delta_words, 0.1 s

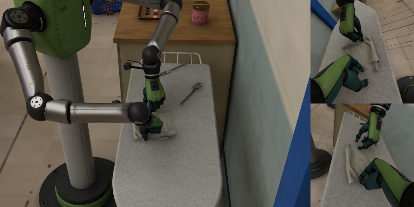R -46 1031 1099, -12 99 1, 50 6 86, 0, tips 10 42 123, 17 48 125, 7 45 63, -10 42 56, -22 41 52. L -42 1026 1259, -21 96 16, -34 -23 91, 14, tips 15 -26 124, 15 -66 125, 6 -44 75, -10 -40 66, -22 -39 59. Camera 1924, -1 62 78, 100 1 0

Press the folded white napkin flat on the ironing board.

R left 6 down 2 near 1 tipaway 0t506518494i503484493m500500499r500500500l500500500 L left 6 down 1 away 1 tipaway 0 open 1t500500500i500498500m500500500r500500500l500500500
